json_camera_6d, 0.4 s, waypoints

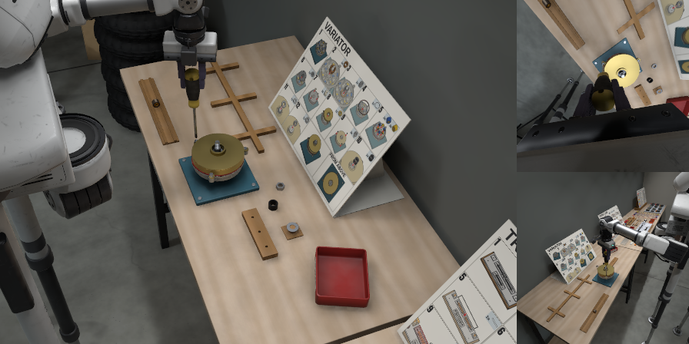R -148 -202 1429, -3 70 72, 100 3 0, 31. Base. Camera 1982, 3 -70 -72
{"arm": {"position": [-0.148, -0.202, 1.429], "rotation": [0.021, -0.718, 0.696, 0.999, 0.033, 0.005], "gripper": 0.031}, "base": [0.000, 0.000, 0.000]}

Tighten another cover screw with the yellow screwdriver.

{"arm": {"position": [-0.149, -0.202, 1.426], "rotation": [-0.801, -0.441, 0.406, 0.599, -0.564, 0.569], "gripper": 0.000}, "base": [0.000, 0.000, 0.000]}
